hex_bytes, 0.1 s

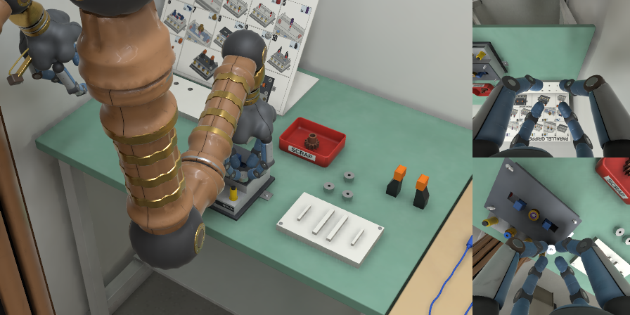R 18 1002 1117, 1 100 0, 75 0 -66, 26, tips 0 -23 178, 23 0 179, 0 23 179, -23 0 179. L -333 881 1279, 26 88 39, -94 33 -12, 50, tips 0 35 179, 35 0 179, 0 -35 179, -34 0 179. Base. Camera 1102, 0 66 75, 100 0 0

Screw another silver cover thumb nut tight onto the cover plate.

800800800800800800DD5800800800800800800800800800800800800800800800800800800BFA800800800800800800800800800800800800800800800
